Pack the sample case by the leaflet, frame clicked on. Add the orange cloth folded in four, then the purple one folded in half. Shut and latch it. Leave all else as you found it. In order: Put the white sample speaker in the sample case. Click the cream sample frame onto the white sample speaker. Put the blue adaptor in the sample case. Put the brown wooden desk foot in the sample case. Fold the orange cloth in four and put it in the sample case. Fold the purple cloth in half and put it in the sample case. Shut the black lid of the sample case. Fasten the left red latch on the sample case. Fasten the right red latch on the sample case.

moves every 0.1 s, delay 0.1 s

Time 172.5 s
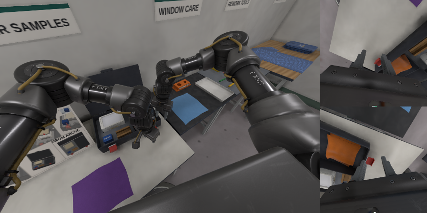C548 R508634352496599490592500460044e565538351 L492634317506599509418500558044e432544314 E483548

B500500524
R498500499 B500500537
L498500499 B500500548
L497500499 B500500557
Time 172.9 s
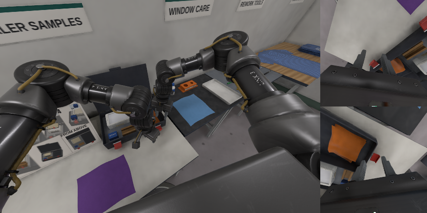C548 R507634352496599490592500460044e565538351 L492634317506599509418500558044e432544313 E483548

R498500500 B500500565
B500500571
B500500576
B500500578
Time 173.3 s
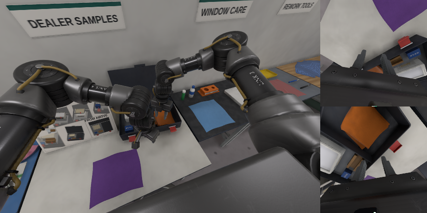C548 R507634352496599490592500460044e565538351 L492634317506599509418500558044e432544313 E483548

B500500577
B500500575
B501500571
B501500564
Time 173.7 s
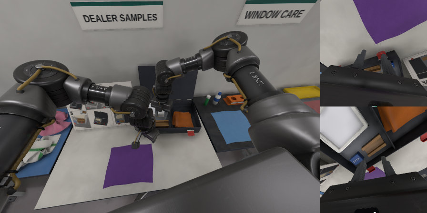C548 R507634352496599490592500460044e565538351 L492634317506599509418500558044e432544314 E483548

B500500556
B500500545
R502499499 B500500534
L502500500 B500500522
